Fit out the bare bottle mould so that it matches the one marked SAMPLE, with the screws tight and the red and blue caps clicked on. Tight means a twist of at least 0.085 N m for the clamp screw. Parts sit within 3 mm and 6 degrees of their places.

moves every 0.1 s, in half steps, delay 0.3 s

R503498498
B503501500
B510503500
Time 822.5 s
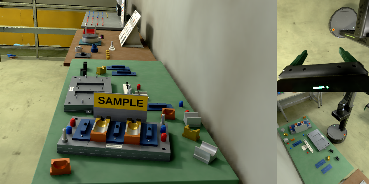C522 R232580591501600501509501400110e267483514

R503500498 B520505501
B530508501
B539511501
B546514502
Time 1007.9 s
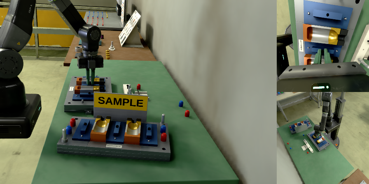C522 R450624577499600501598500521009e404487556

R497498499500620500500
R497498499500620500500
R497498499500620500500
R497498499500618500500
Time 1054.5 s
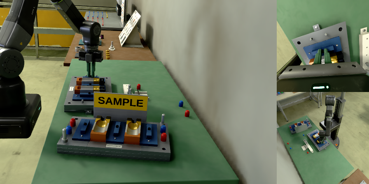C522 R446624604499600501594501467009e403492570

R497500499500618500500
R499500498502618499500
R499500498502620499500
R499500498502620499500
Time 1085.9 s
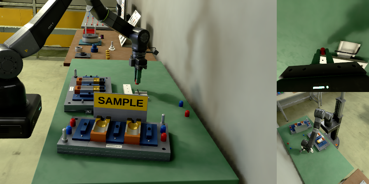C522 R502628608500600501537501407017e436514576

R373484523
R377486523
R392492519
R411500513
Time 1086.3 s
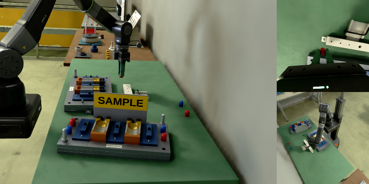C522 R480622612501600500537500407017e421503576

R436506508
R457510506
R479506503
hold
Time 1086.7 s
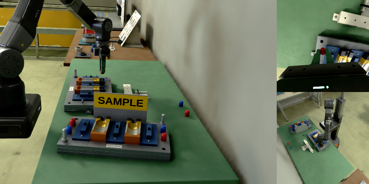C522 R457621616501600500537500407017e407496575

hold
hold
hold
R499504498499502498500
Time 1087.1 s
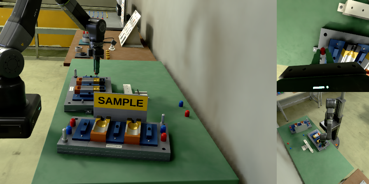C522 R451622617500600500537500407017e405496576

R499510498
R499512498
R499510498
R499512498
R499514498
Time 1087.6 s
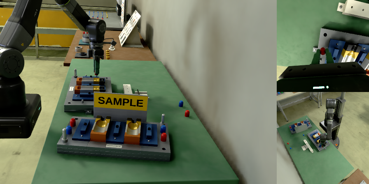C522 R451624617501600499536499407017e405496577

R497514499
R497512499
R499510498
R499512498
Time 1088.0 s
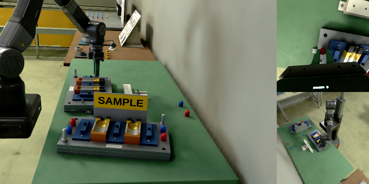C522 R451626617501600499536499407017e406498579

hold
hold
R497506499
R497502499
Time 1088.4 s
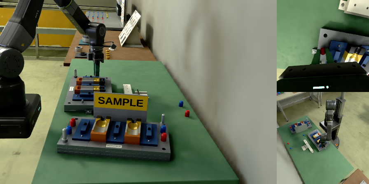C522 R451627617501600499536499407017e407498579

R497500499
R497498499
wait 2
R498498501500500500514
hold
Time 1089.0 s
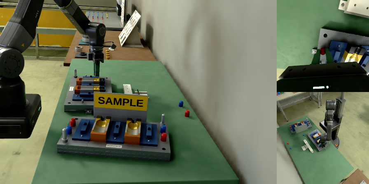C522 R451628617501600499536499407017e406498579

hold
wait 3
R500486496
R500464496
R513448486500502500505
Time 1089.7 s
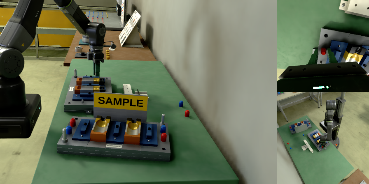C522 R451627618501600499536499407031e406498579

R537444468502502499500
R565456448502504499500
R589476430501506497500
R604492419501508497500
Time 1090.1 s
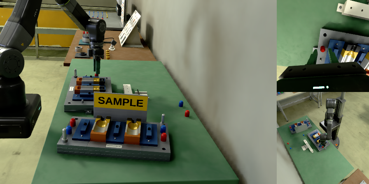C522 R452621617501600499535499406036e405495575

R607498417501508497500
R605502416500508496500
R604502419502506495500
R604506419502506495500
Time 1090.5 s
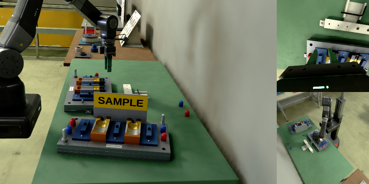C522 R470615603502600501532500405036e412494567

R600508417500508496500
R600510417500508496500
R603510422502508495500
R603512422502508495500
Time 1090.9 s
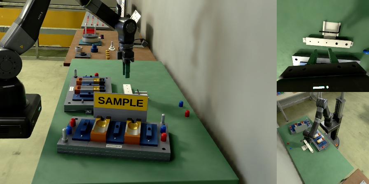C522 R493616586505600502527500404036e424498561

R602514420501506497500
R602516420501506497500
R603520422500508496500
R600522421500508496500
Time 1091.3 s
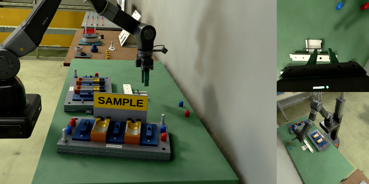C522 R515619569507600502521501402036e438505555

R596524421502508495500
R587524426502506495500
R575524438500506496500
R559520453
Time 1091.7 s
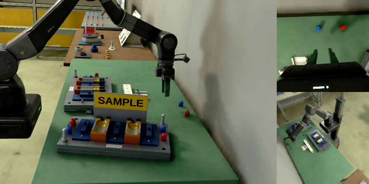C522 R537623553509600502516501401036e453517548

R541516466501502497500
R523508480501502497500
R507504492
R500498500
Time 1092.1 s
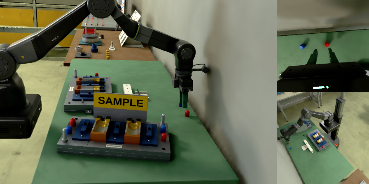C522 R554628539511599502512501401036e464530542

hold
R498498501
hold
hold
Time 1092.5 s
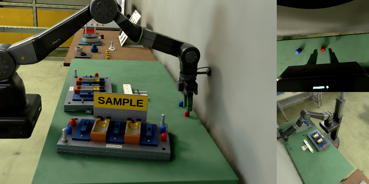C522 R557630536512599503511501401036e466533540

R497498502
R497498504
hold
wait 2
R499514498
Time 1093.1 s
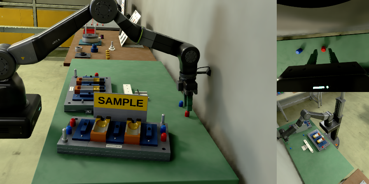C522 R557630537512599503511501401036e466533540

R498526497
R496530497
R497522499499500498500
R497512499
hold
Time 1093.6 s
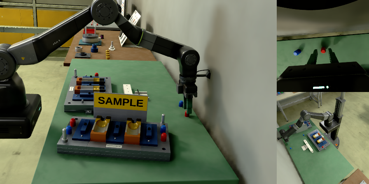C522 R557633536512599503511501401036e467535540

hold
R497498499500500500463
hold
hold
hold
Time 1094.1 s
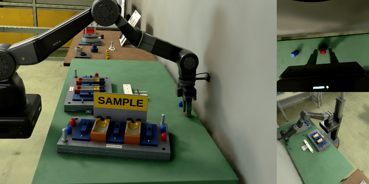C522 R557636536513599502511501401036e468536541

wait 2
R500496500
R500488500
R497480499
R497474499
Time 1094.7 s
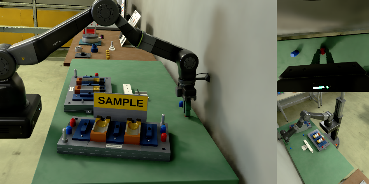C522 R557636536512599502511501401018e468536540

R498474501
R498484501
hold
hold
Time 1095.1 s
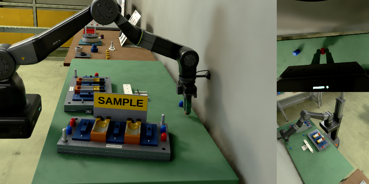C522 R557633536513599502511501401018e467534540

R484482500
R465464499
R436452499
R409454501
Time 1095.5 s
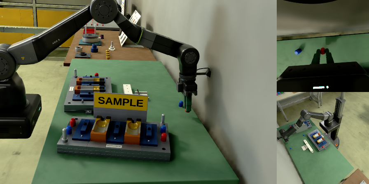C522 R557631536512599502511501401018e466533540

R386456502
R372462500
R365466500
R365468500
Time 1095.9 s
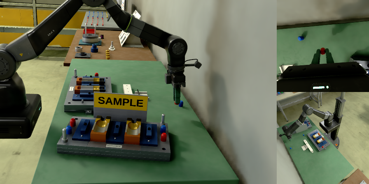C522 R542621536513599502511501401018e457519540

R366474502
R367480499
R367486499
R366488502
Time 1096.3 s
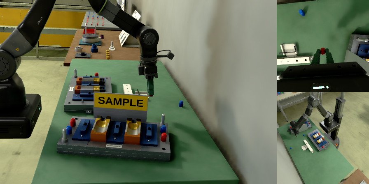C522 R513614536513599502511501401018e437500539

R367496503
R367504503
R368516501
R371526499
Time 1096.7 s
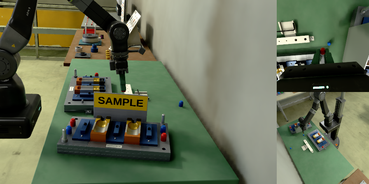C522 R485612536513599502511501401018e416488537

R393534500
R419536502
R445534501
R465526499
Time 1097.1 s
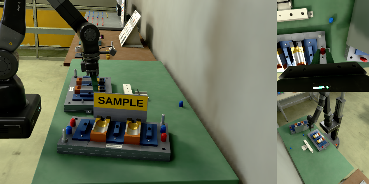C522 R457616536513599502511500401018e399482536

R481514499
hold
R500500500
hold
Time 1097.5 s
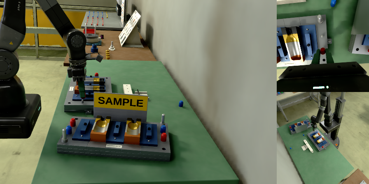C522 R447623537513599502511501401018e398482537

hold
hold
hold
R502500499
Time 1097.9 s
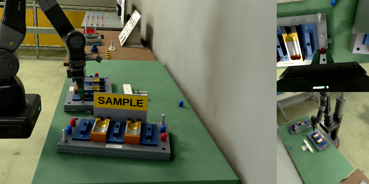C522 R447623537513599502511501401018e399482537

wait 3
R497504499
R496510497
R496512497
R499510498
